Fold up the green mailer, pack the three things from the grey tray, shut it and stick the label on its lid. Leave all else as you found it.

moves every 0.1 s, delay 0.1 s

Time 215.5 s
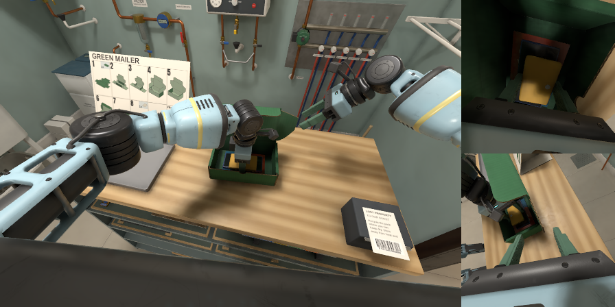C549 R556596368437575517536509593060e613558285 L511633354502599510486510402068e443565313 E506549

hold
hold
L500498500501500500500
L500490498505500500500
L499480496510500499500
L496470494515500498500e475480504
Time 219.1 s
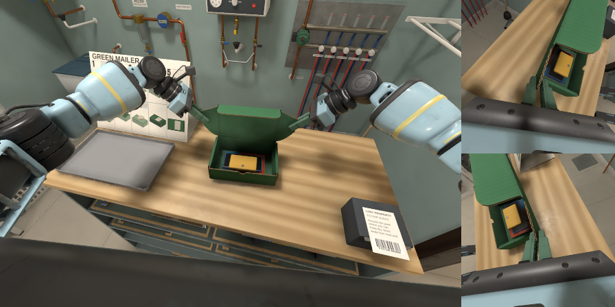C549 R549604370436575517533507594002e608563287 L479604379566575500508493401003e410561309 E506549

R500500500
hold
hold
R500500499500503499500 L500500499500497500500
R498500496501513499500e517495489 L501500495501487501500
R496500492502521498500e525489483 L501500491502479501500
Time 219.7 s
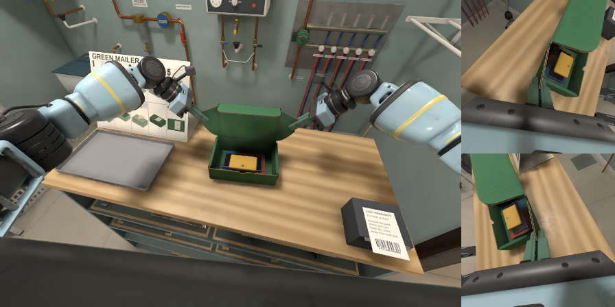C549 R549604369438575523541506591002e612562285 L480604378565575506517494402002e406562307 E506549

R495500490502524498500e523487484 L501501489502477501500
R494501490502524498500 L502501489502477501500
R493502491502523498500 L503502490502477501500
R493503490502523499500e505505494 L504503489503477500500e487498493
R491503490503523499500e500521496 L505504489503476500500e493511494
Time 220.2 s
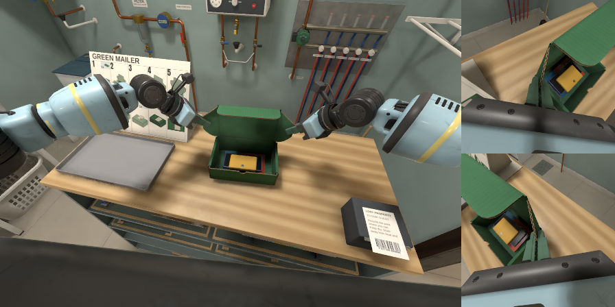C549 R545604364457574552577500564002e620558278 L481605373555574539558501419002e392559301 E506549

R491503491504524500500e494527499 L506504489503476499500e500521495
R490504493504525501500e488525504 L506505489504475498500e506523498
R490505494505528501500 L508505490504473498500
R489506494507530502500 L509506491506470496500
R488507494508535504500 L510507491507465494500
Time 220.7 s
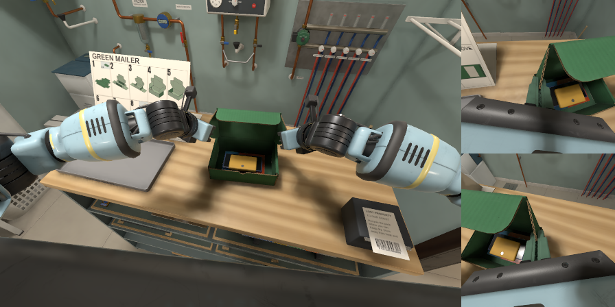C549 R540606359494563577599497510002e613572280 L485606366525564573594504465002e397571300 E506549

R488507495509535505500 L510507491507465493500
R493504497505522503500e471515512 L506505495504479495500
hold
hold
R501502500499501500500 L499503500499499500500
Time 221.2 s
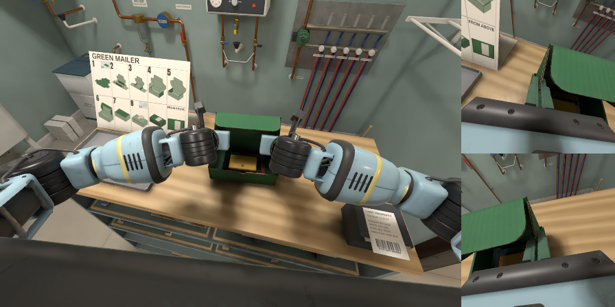C549 R537607358512558581599501485002e602579285 L487607364509558581599499489002e408580302 E506549

hold
R501503499502502500500 L499504499502498500500
R500508495511503499500 L498509494511496498500
R499512491520503498500 L498513490520495497500e498521488
R499514489523502498500 L497515489523496496500e498523486
